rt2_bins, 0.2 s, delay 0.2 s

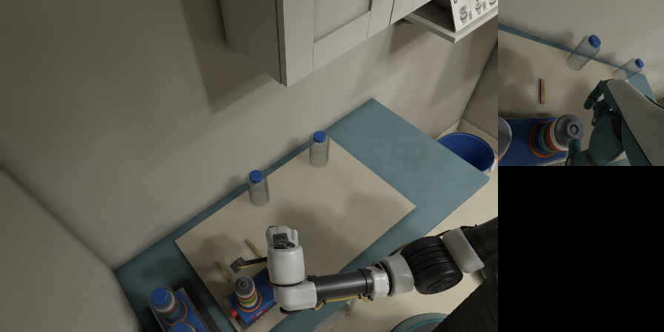R 603 -266 1022, 0 0 -100, 1 -100 0, 32, tips 16 14 109, 16 78 110, 6 44 66, -10 42 58, -22 41 53. Base. Camera 602 147 1965, 4 -60 -80, -99 9 -12

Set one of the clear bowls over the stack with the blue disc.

0 111 92 130 127 128 126 166 128 128 128 128 128 128 128 128 129 128 128 128 128 127 129 128 128 128
